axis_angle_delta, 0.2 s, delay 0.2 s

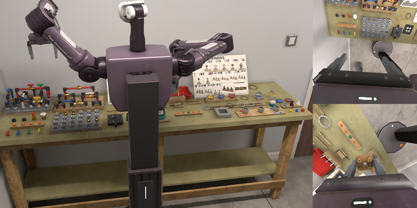R 396 -262 204, 0 0 -100, -86 51 0, 50. L 313 465 496, 0 0 -100, 0 -100 0, 110. Base. Camera -1292 133 1064, 86 -14 -49, -16 -99 0

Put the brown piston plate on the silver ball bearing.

right position: 1.2 8.5 -0.8; rotation: 0.01 0.00 1.00 25.8; gripper: 4.0
left position: 0.1 0.1 0.0; rotation: -0.87 0.49 -0.11 0.1
base: 0.0 0.0 0.0
